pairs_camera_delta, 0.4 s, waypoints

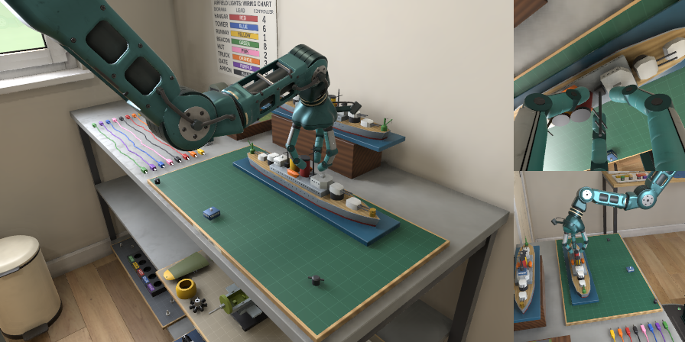R 131 -22 870, 6 89 46, -39 44 -81, 31, tips 0 -23 152, 20 12 152, -22 13 152. Base. Camera 491, -5 -89 -46

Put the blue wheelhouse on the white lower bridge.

position x=-18 y=-44 z=-27 rotation rx=-0.2 ry=-0.7 rz=-0.3 grip=+14 thumb thumb_x=+0 thumb_y=-8 thumb_z=+0 index index_x=+6 index_y=+4 index_z=+0 middle middle_x=-4 middle_y=+2 middle_z=+0 | base forward=+0 left=+0 turn_left=+0.0
